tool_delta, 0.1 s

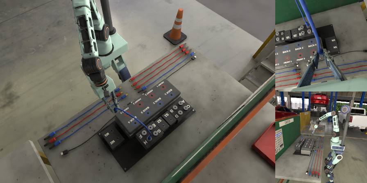R -134 885 409, 24 93 -29, -75 -1 -66, 20. Base. Camera 1161, -1 87 50, 100 1 0

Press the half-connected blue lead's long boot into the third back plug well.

R511466500496508511490 B500500500
